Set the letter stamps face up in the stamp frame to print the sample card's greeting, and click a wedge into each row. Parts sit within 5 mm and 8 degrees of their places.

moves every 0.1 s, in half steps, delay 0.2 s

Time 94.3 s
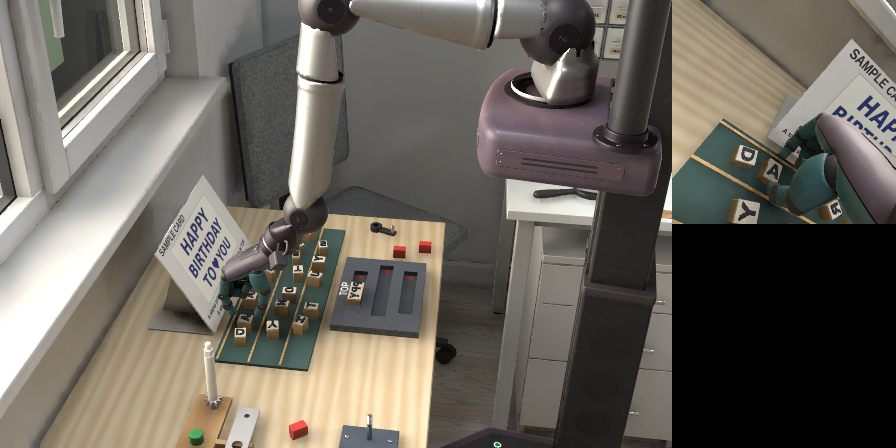C531 R459734569500600500401500515019t514523624i515570625m507543574r490541566l479539560e499596577

R502518502
R502518502
R502516502
hold
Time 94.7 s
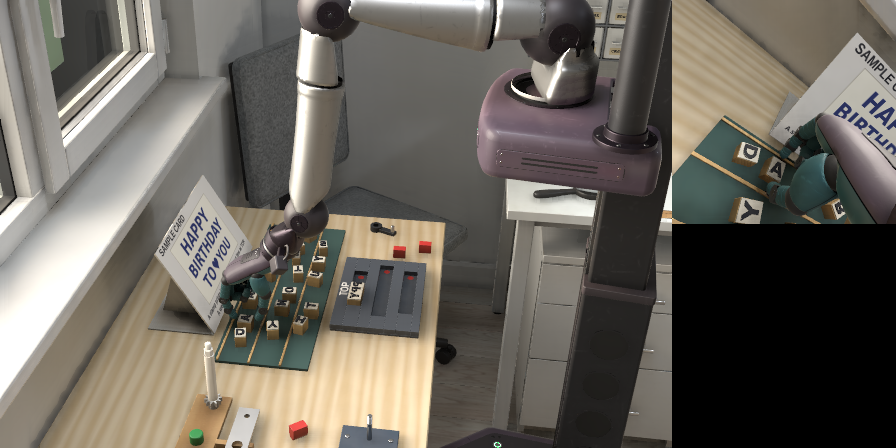C531 R459737570500600500401500515019t514523624i515570625m507543574r490541566l479539560e498598577

hold
hold
Rt501505500i500495500
hold
Ri500495500
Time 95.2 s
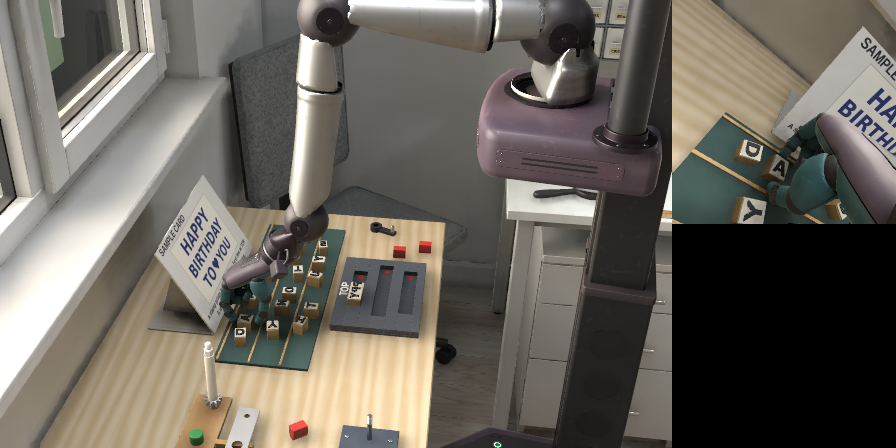C531 R459738570500600500401500515019t514523624i515570625m507543574r490541566l479539560e498600578

Rt500504500i500494500
Rt500499500i500498500
Rt500505499i501494498r500500499l500500499
R504500501t501511497i502489496m500500497r500500497l500500497
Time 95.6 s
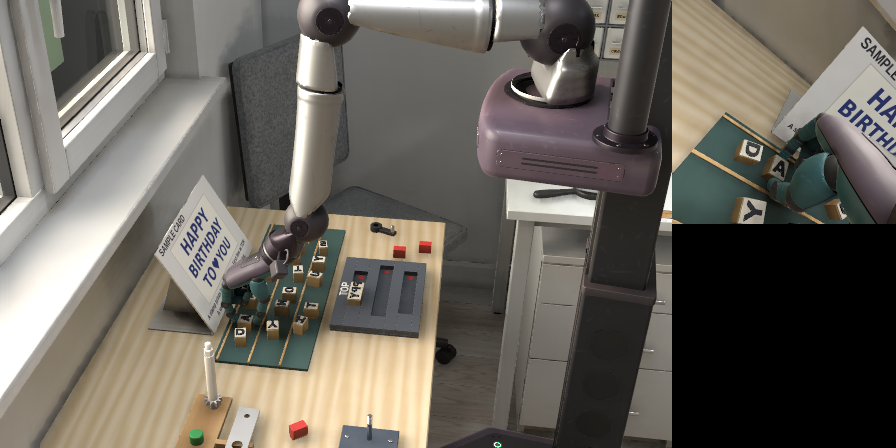C531 R459738570500600500401500515012t515527625i515565626m507543574r490541566l479539560e498600578

Rt501515496i502487496l501500497
Rm500500497r500500497
Rt501515496m500500497r500500497l501501497
Ri502487496m500500497
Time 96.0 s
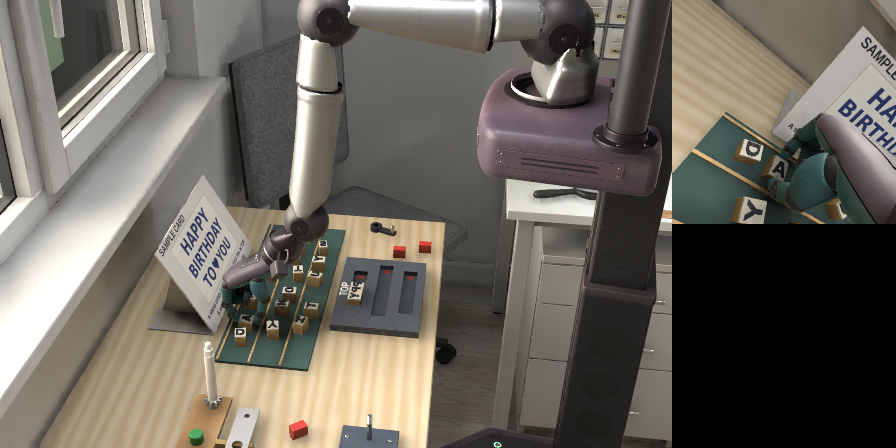C531 R459738570500600500401500515011t515528624i515564625m507543571r490541564l479539557e498600578

Rt502514496m500500497r499500497
Rm500500497r499500497l500500498
hold
Rm500500497r500501497l500500498
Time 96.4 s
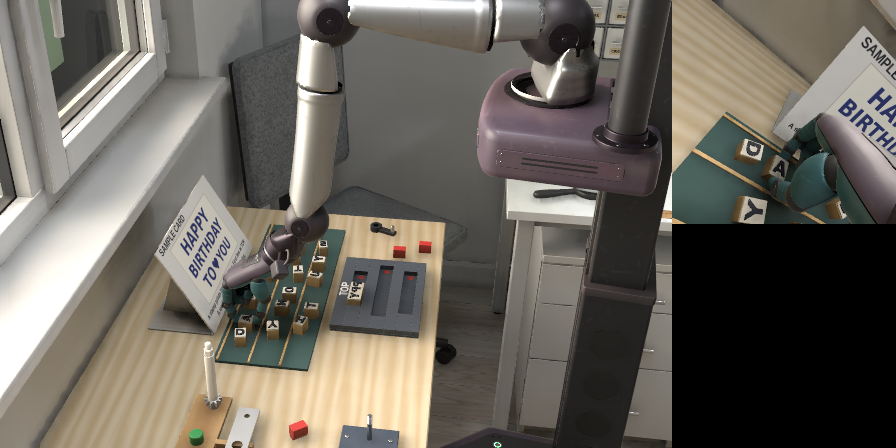C531 R459738570500600500401500515010t515528624i516564625m507543567r490540560l479540554e498600578

R502496502
R502490500
R502480500m500501498r500501498l500501499
R502468500
